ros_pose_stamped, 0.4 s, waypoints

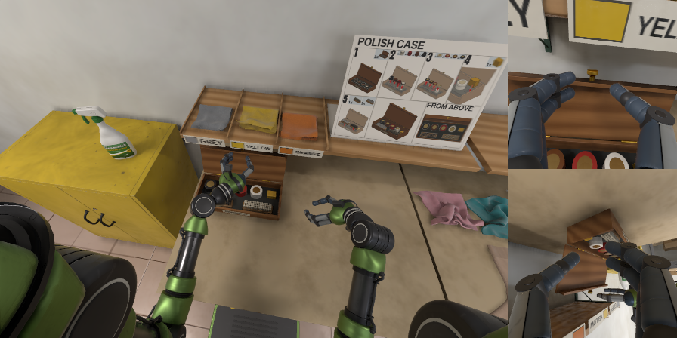R 451 -156 956, 34 63 -70, -88 47 0, 33, tips 0 -26 146, 12 25 147, -12 25 147. L 579 137 1039, 100 0 -8, 0 -100 0, 45, tips 0 32 145, 12 -30 147, -12 -30 147. Base. Camera 105 11 1631, 59 9 -80, 14 -99 0
right_pose: {position: {x: 0.4513, y: -0.1559, z: 0.9565}, orientation: {x: -0.475, y: 0.789, z: 0.200, w: 0.334}}
right_gripper: {position: 0.0333}
right_thumb: {thumb_x: 0.0000, thumb_y: -0.0256, thumb_z: 0.1457}
right_index: {index_x: 0.0115, index_y: 0.0248, index_z: 0.1469}
right_middle: {middle_x: -0.0115, middle_y: 0.0249, middle_z: 0.1466}
left_pose: {position: {x: 0.5792, y: 0.1373, z: 1.0392}, orientation: {x: 0.736, y: -0.002, z: 0.677, w: 0.001}}
left_gripper: {position: 0.0446}
left_thumb: {thumb_x: 0.0000, thumb_y: 0.0316, thumb_z: 0.1454}
left_index: {index_x: 0.0115, index_y: -0.0298, index_z: 0.1466}
left_middle: {middle_x: -0.0115, middle_y: -0.0303, middle_z: 0.1466}
base: {forward: 0.0000, left: 0.0000, turn_left: 0.000}

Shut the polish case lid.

right_pose: {position: {x: 0.4512, y: -0.1559, z: 0.9566}, orientation: {x: -0.475, y: 0.789, z: 0.200, w: 0.334}}
right_gripper: {position: 0.0336}
right_thumb: {thumb_x: 0.0000, thumb_y: -0.0258, thumb_z: 0.1457}
right_index: {index_x: 0.0115, index_y: 0.0246, index_z: 0.1469}
right_middle: {middle_x: -0.0115, middle_y: 0.0250, middle_z: 0.1465}
left_pose: {position: {x: 0.5932, y: 0.1359, z: 1.0408}, orientation: {x: 0.736, y: -0.042, z: 0.675, w: -0.036}}
left_gripper: {position: 0.0374}
left_thumb: {thumb_x: 0.0000, thumb_y: 0.0276, thumb_z: 0.1453}
left_index: {index_x: 0.0115, index_y: -0.0268, index_z: 0.1466}
left_middle: {middle_x: -0.0115, middle_y: -0.0272, middle_z: 0.1466}
